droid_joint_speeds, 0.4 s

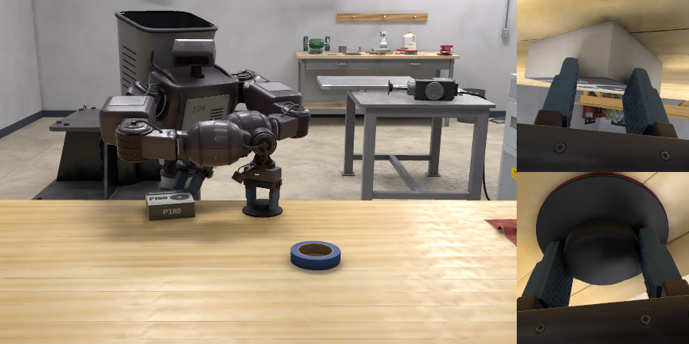R joints 80 58 -60 93 81 -90 -53, 687 -211 26, 0 0 -100, -97 -26 0, 61. L joints 98 7 -74 88 -121 54 -149, 493 -329 53, 15 -63 -76, 97 24 0, 42. Torso joints 180. Camera 1827 -1364 553, -68 68 -26, 71 71 0

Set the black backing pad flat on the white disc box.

[0.01, 0.00, 0.00, 0.00, 0.00, -0.01, 0.00, 0.47, 0.00, 0.00, 0.00, 0.00, 0.00, 0.00, 0.00, 0.57, 0.000]
